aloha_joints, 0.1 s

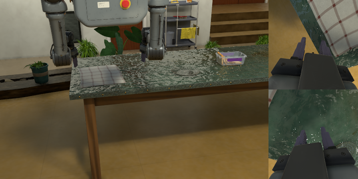R joints 3 0 13 97 -19 -82 -36, 509 -311 121, 31 -1 -95, 63 -74 22, 44. L joints 9 0 1 91 -32 -83 -12, 532 199 123, 28 -6 -96, -66 -74 -14, 44. Torso joints 540. Base. Camera -1303 193 679, 90 -21 -39, -23 -97 -3
[0.157, 0.000, 0.019, 1.591, -0.559, -1.446, -0.205, 0.46, 0.059, -0.006, 0.235, 1.693, -0.339, -1.428, -0.624, 0.47, 0.540, 0.000, 0.000, 0.000]

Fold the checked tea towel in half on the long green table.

[0.212, -0.022, 0.085, 1.516, -0.659, -1.435, -0.318, 0.46, 0.120, -0.005, 0.214, 1.628, -0.404, -1.437, -0.693, 0.47, 0.540, 0.000, 0.000, 0.000]
